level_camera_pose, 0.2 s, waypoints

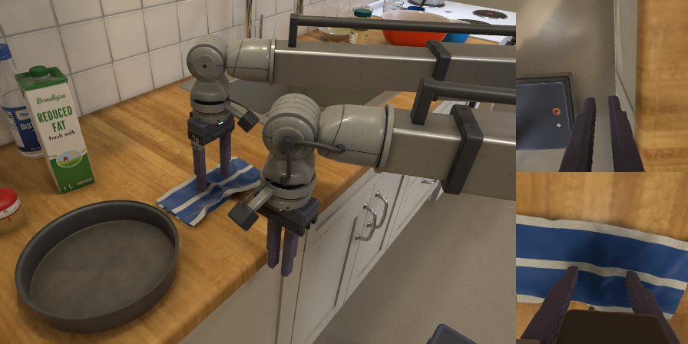R -75 458 602, -1 100 0, 64 1 77, 52. L 46 458 389, 0 100 0, -78 0 62, 14. Camera 1398, 2 59 81, 100 -3 0
R481614400499600500564501577052 L511614347500600500422500562014

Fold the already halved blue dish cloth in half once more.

R481615400499600500564501577052 L511615347
